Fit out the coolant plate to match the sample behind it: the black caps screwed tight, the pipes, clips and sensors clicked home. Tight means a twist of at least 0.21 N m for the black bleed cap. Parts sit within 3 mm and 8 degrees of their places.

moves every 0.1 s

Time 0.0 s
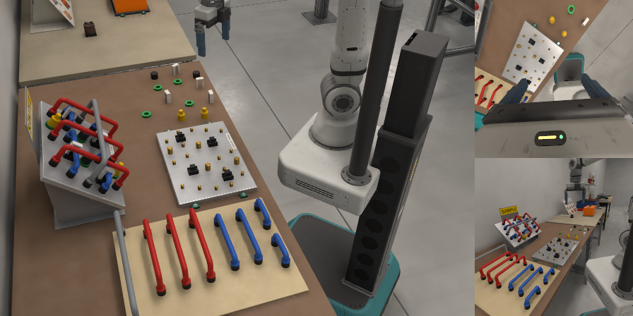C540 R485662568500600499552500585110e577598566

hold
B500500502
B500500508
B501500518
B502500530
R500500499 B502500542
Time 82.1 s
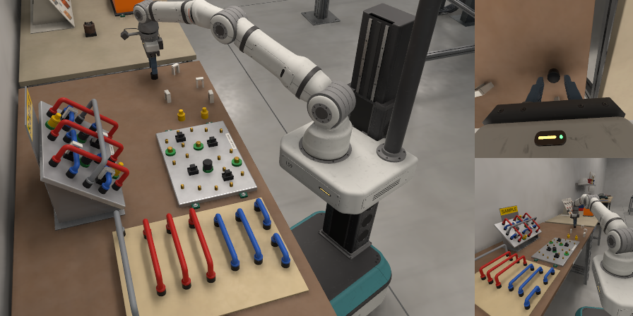C540 R419733656500600499468501595041e494662604

R500512499
R500516499
R500513499
R500508500
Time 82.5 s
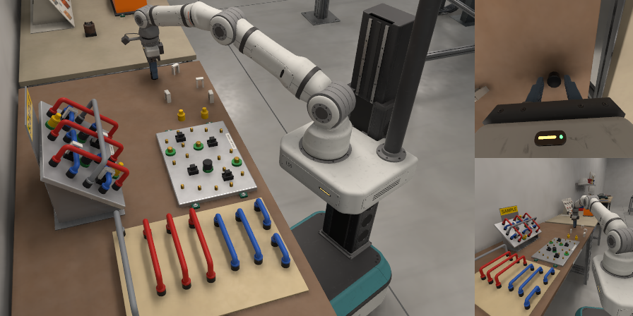C540 R419738656500600499468501595041e494663605

R500503500
hold
R500499500500500500460
hold
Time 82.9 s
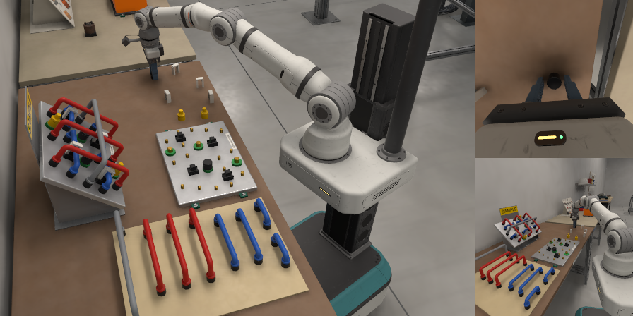C540 R419739656500600499468501595041e494663605

R500500500
hold
hold
hold
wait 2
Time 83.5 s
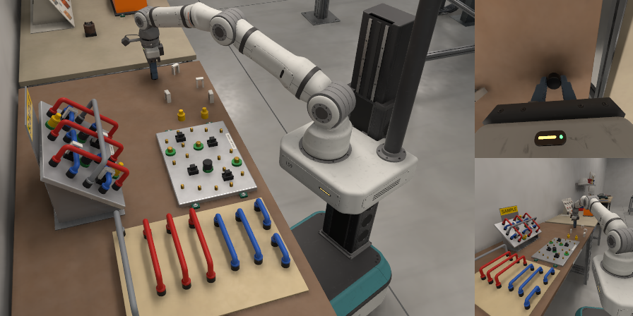C540 R419739656500600499468501595028e494663605

R501491498500499500500
R503482495500498500500
R509474481500493500500
R515473466500487500500
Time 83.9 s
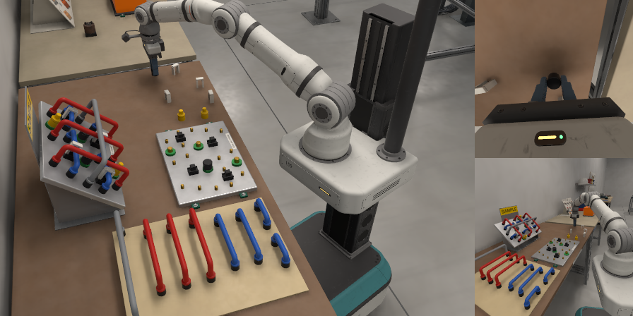C540 R422732651500600499462501592028e496656602

R520478453500483500500
R523486449500481500500
R524494447499480499500
R524496447499480499500
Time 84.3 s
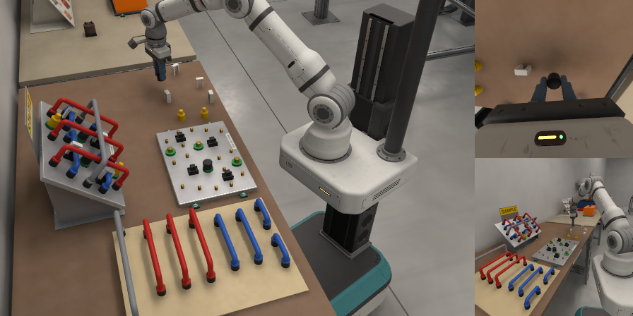C540 R432726630500600499438501579028e504634590

R524497447499480499500
R524496447500480500500
R524496447500480500500
R524496446500480500500
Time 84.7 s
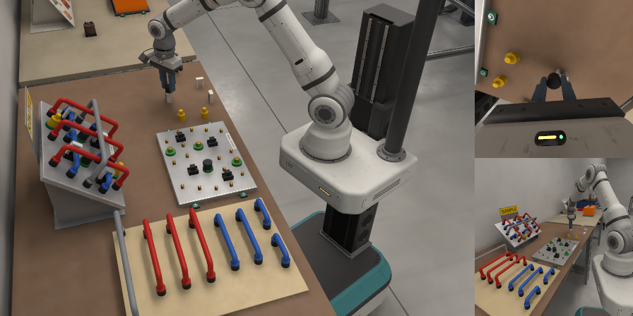C540 R442725609500600500419500558028e513621578

R523497447499480499500
R523497447499480499500
R524497447499480499500
R524496447500480500500
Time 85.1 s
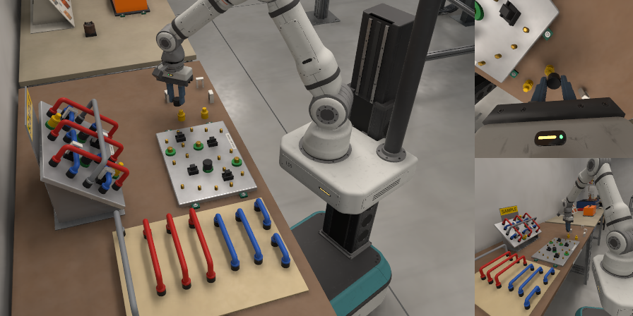C540 R452724587501600500405501533028e522612566

R524496447500480500500
R524497447499480500500
R524497447499480499500
R524497447499480499500
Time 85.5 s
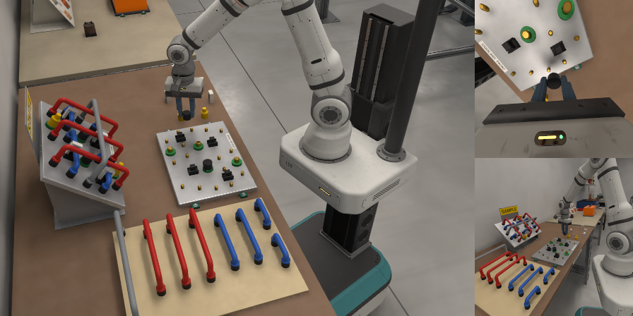C540 R462723565501600500400501504028e531606557

R523497446499480500500
R522499449499481500500
R517505461499486500500
R511511475499491500500
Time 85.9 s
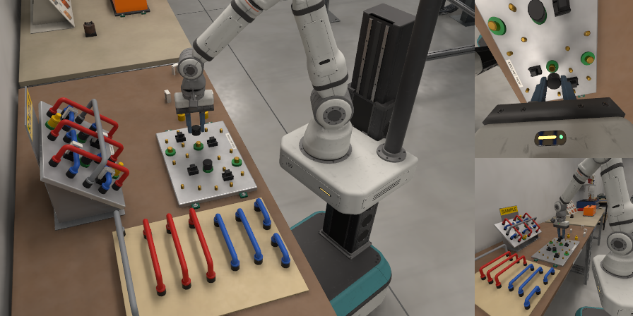C540 R471724547501600500402501481028e539603550

R505513488
R501511496500499500500
R500507500
hold
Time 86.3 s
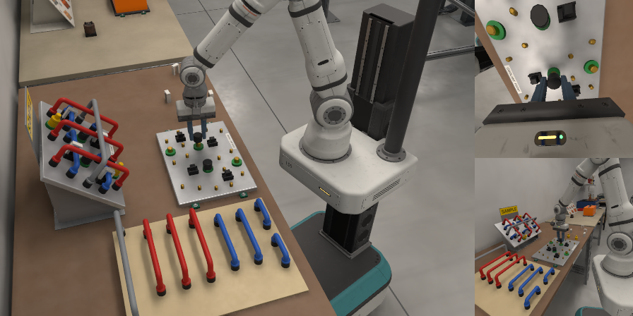C540 R472728545501600500402501479028e537604549

hold
hold
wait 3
R500505500
R500509499
